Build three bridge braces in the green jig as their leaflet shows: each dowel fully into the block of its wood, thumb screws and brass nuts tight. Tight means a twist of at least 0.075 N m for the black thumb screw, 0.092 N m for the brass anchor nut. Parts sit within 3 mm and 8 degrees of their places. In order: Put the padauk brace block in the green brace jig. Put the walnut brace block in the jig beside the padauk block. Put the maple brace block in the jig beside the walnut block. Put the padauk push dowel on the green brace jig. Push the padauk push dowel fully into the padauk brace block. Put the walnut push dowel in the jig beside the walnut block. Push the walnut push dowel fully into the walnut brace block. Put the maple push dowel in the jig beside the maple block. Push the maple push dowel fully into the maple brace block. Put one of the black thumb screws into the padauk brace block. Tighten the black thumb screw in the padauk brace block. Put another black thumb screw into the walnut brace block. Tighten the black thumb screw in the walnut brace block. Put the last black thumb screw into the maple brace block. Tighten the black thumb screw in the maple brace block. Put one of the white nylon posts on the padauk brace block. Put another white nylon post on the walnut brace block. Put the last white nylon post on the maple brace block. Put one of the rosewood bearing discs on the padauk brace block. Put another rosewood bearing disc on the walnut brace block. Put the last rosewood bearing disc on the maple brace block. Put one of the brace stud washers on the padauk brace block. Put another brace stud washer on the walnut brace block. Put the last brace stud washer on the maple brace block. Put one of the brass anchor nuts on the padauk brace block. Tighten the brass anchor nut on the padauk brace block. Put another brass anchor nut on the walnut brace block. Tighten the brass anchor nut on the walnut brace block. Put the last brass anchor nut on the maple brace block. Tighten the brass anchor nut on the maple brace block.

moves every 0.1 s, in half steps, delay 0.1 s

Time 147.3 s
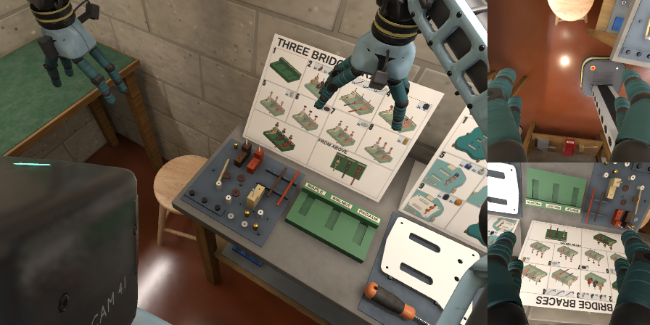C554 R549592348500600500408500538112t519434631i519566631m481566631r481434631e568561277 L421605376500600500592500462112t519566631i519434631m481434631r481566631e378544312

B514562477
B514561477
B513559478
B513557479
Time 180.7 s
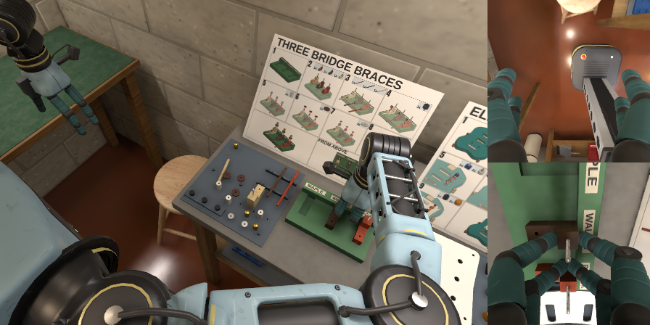C554 R564663333500600500554500584017t519482630i519515631m481504631r481493631e540591263 L401628376500600500585500447112t519566631i519434631m481434631r481566631e332544361

Rt500490500i500510500m500514500r500485500
Rt500488501i500510500m500518500r500484500
Rt500493501i500506500
Rt500501501
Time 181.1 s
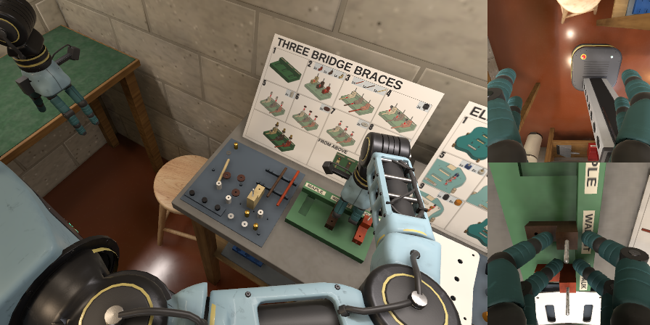C554 R564663334500600500554500584034t519473631i519524631m481516631r481482631e540591263 L401628376500600500585500447112t519566631i519434631m481434631r481566631e332544361

R498492498t500504500m500504500
R498482498i500499500
R498462498
R498438498502498502500t500501500
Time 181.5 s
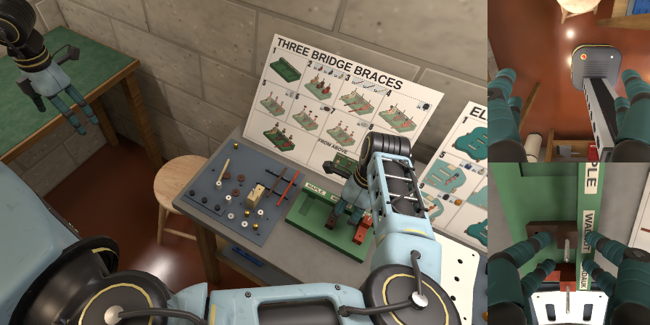C554 R564662334500600500554500584035t519474631i519526631m481524631r481476631e540591263 L401628376500600500585500447112t519566631i519434631m481434631r481566631e332544361

R488428503500478502500
R472438510500446500500
R453456518500414500500
R442470525500396500500
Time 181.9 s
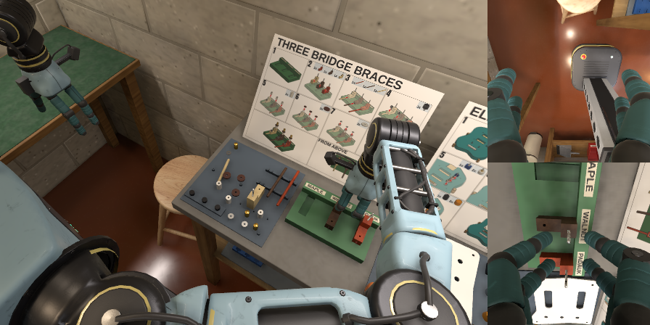C554 R563653334500600501544500590034t519475631i519525631m481525631r481475631e540588261 L401628376500600500585500447112t519566631i519434631m481434631r481566631e332544361

R436480526500388500500e500492520
R432484527500386500500e500488520
R428488526500384500500
R423492525500384500500
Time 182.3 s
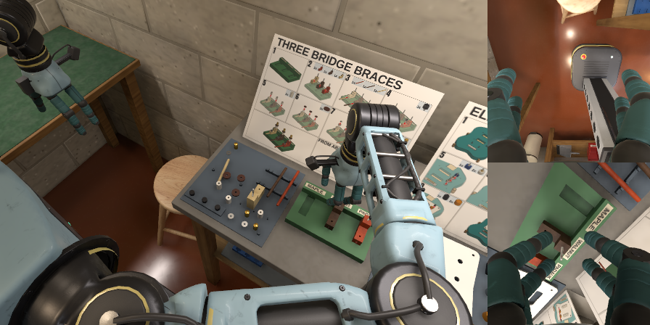C554 R553649339500600500485500599034t519475631i519525631m481525631r481475631e540587263 L401628376500600500585500447112t519566631i519434631m481434631r481566631e332544361

R421494523498384500500t500501500i500499500m500499500
R419496522498384500500
R416498520500384500500
R416498516500384502500
